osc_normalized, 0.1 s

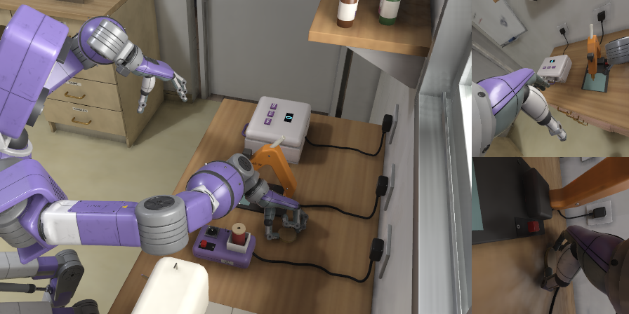R 662 -372 0, -11 -60 -79, 98 -19 1, 27, tips 16 19 106, 17 76 107, 6 44 65, -10 42 58. L 497 -7 243, 0 0 -100, -100 0 0, 96, tips 15 12 123, 21 -106 124, 4 -106 125, -13 -107 122. Camera 173 -974 947, 37 65 -66, 88 -48 1

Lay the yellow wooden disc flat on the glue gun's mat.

[-0.007, 0.005, 0.028, 0.002, -0.001, 0.006, 0.75, 0.000, 0.000, 0.000, 0.000, 0.000, 0.000, 0.000, 0.000, 0.000, 0.000, 0.000, 0.000, 0.000, 0.000, 0.000, 0.000, 0.000, 0.000, -1.00, 0.000, 0.000, 0.000, 0.000, 0.000, 0.000, 0.000, 0.000, 0.000, 0.000, 0.000, 0.000]
